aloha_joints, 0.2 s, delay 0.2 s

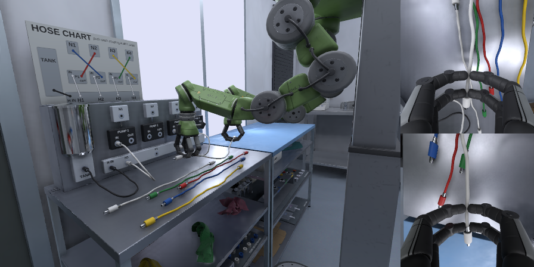R joints -14 -15 54 77 114 154 110, 450 -106 918, 1 -1 -100, 95 33 0, 1, tips 19 -9 131, 18 8 131, -18 10 130, -18 -10 130. L joints 9 -35 85 58 47 -132 27, 444 261 929, 5 3 -100, -98 21 -4, 1, tips 18 11 131, 18 -7 129, -18 -9 130, -18 9 130. Torso joints 756. Base. Camera -96 816 1163, 63 -75 -18, -77 -64 -5
[0.156, -0.618, 1.481, 1.013, 0.817, -2.300, 0.470, 0.01, 0.018, 0.011, 0.131, 0.018, -0.007, 0.129, -0.018, -0.009, 0.130, -0.018, 0.009, 0.130, -0.250, -0.270, 0.942, 1.342, 1.990, 2.686, 1.915, 0.01, 0.019, -0.009, 0.131, 0.018, 0.008, 0.131, -0.018, 0.010, 0.130, -0.018, -0.010, 0.130, 0.756, 0.000, 0.000, 0.000]

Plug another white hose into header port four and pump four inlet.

[0.047, -0.523, 1.507, 1.043, 0.999, -2.515, 0.361, 0.00, 0.018, 0.005, 0.127, 0.018, 0.000, 0.126, -0.018, 0.001, 0.125, -0.018, -0.001, 0.125, -0.249, -0.252, 1.158, 1.135, 1.872, 2.815, 1.340, 0.00, 0.019, -0.003, 0.127, 0.018, -0.002, 0.125, -0.018, 0.001, 0.126, -0.018, -0.001, 0.126, 0.758, 0.000, 0.000, 0.000]
